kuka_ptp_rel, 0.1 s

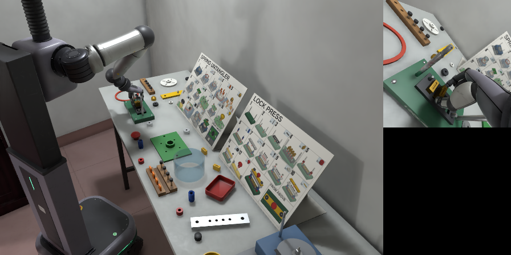R joints 102 17 40 119 48 74 -33, 421 -59 51, 2 -1 -100, 87 -49 2, 13, tips 13 21 105, 12 57 106, 5 38 53, -8 36 47. Torso joints 811. Base. Camera -580 -1142 887, 66 49 -57, 59 -81 -2

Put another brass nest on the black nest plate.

PTP_REL {A1 -0.36, A2 -0.11, A3 -0.19, A4 -0.31, A5 -0.29, A6 -0.13, A7 0.15}
GRIP(0.0)
